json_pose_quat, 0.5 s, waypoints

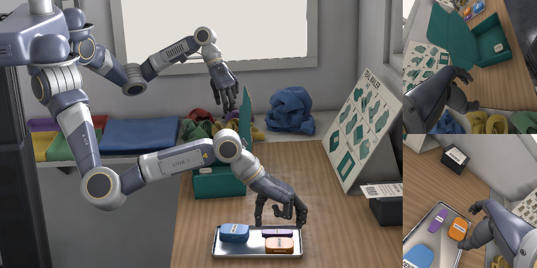R 592 -398 81, 0 1 -100, 98 -18 0, 81, tips 15 -1 125, 24 95 125, 6 95 125, -10 40 66, -21 39 59. L 539 276 171, 7 19 -98, -36 92 15, 51, tips 15 -13 124, 24 -80 125, 6 -80 125, -10 -40 67, -22 -39 59. Base. Camera 340 -1722 810, 6 94 -34, 99 -8 -6
{"right": {"position": [0.592, -0.398, 0.081], "rotation": [0.002, -0.768, -0.641, -0.003], "gripper": 0.081, "thumb": [0.015, -0.001, 0.125], "index": [0.024, 0.095, 0.125], "middle": [0.006, 0.095, 0.125], "ring": [-0.010, 0.040, 0.066], "little": [-0.021, 0.039, 0.059]}, "left": {"position": [0.539, 0.276, 0.171], "rotation": [0.050, -0.179, 0.979, 0.088], "gripper": 0.051, "thumb": [0.015, -0.013, 0.124], "index": [0.024, -0.080, 0.125], "middle": [0.006, -0.080, 0.125], "ring": [-0.010, -0.040, 0.067], "little": [-0.022, -0.039, 0.059]}, "base": [0.000, 0.000, 0.000]}

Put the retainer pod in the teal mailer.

{"right": {"position": [0.592, -0.402, 0.029], "rotation": [-0.001, -0.768, -0.641, 0.000]}, "left": {"gripper": 0.052, "thumb": [0.015, -0.013, 0.125], "index": [0.024, -0.079, 0.125], "ring": [-0.010, -0.041, 0.067], "little": [-0.021, -0.039, 0.059]}}
